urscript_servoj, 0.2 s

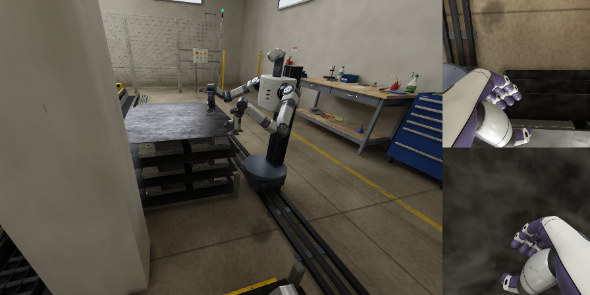R joints 47 43 -35 102 -111 99 -19, 574 -206 817, 42 70 -58, -30 -50 -81, 43, tips 15 18 124, 21 76 126, 4 76 125, -12 76 122, -28 79 109. L joints 41 33 -22 101 58 -110 155, 577 204 815, 42 -69 -59, 30 -51 81, 42, tips 15 -18 124, 21 -76 125, 4 -76 125, -12 -76 122, -27 -78 109. Torso joints 549. Base. Camera 1123 1304 1315, -37 -80 -47, -92 40 4
servoj([0.8272, 0.7450, -0.6190, 1.7780, -1.9423, 1.7316, -0.3333]) # right
rq_move(142) # right
set_thumb([0.015, 0.018, 0.124]) # right
set_index([0.021, 0.076, 0.126]) # right
set_middle([0.004, 0.076, 0.125]) # right
set_ring([-0.012, 0.076, 0.122]) # right
set_little([-0.028, 0.079, 0.109]) # right
servoj([0.7143, 0.5704, -0.3837, 1.7663, 1.0100, -1.9120, 2.7052]) # left
rq_move(142) # left
set_thumb([0.015, -0.018, 0.124]) # left
set_index([0.021, -0.076, 0.125]) # left
set_middle([0.004, -0.076, 0.125]) # left
set_ring([-0.012, -0.076, 0.122]) # left
set_little([-0.027, -0.078, 0.109]) # left
set_torso([0.549])
set_base([0.000, 0.000, 0.0000])

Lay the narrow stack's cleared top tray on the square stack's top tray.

servoj([0.8282, 0.7440, -0.6199, 1.7793, -1.9433, 1.7328, -0.3309]) # right
rq_move(141) # right
set_index([0.021, 0.076, 0.125]) # right
set_little([-0.028, 0.078, 0.109]) # right
servoj([0.7129, 0.5718, -0.3819, 1.7670, 1.0113, -1.9114, 2.7040]) # left
set_middle([0.004, -0.076, 0.126]) # left
set_base([-0.002, -0.014, -0.0073])
